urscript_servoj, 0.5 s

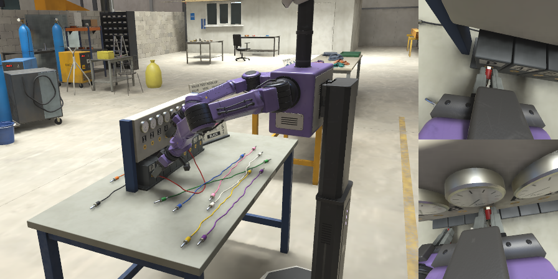R joints 86 -3 78 61 32 71 -125, 662 86 201, 65 5 -76, 8 -100 0, 15. L joints 79 50 67 93 18 49 -109, 617 270 71, 64 4 -77, 7 -100 0, 14. Torso joints 845. Base. Camera -369 1524 729, 47 -83 -30, -87 -49 -2
servoj([1.4962, -0.0444, 1.3556, 1.0682, 0.5631, 1.2467, -2.1856]) # right
rq_move(215) # right
servoj([1.3765, 0.8732, 1.1619, 1.6284, 0.3195, 0.8609, -1.9028]) # left
rq_move(216) # left
set_torso([0.845])
set_base([0.000, 0.000, 0.0000])

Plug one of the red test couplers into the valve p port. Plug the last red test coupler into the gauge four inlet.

servoj([1.4981, -0.0411, 1.3577, 1.0726, 0.5744, 1.2517, -2.1935]) # right
rq_move(177) # right
servoj([1.3751, 0.8720, 1.1616, 1.6281, 0.3152, 0.8687, -1.8964]) # left
rq_move(178) # left
set_base([0.000, 0.000, 0.0003])
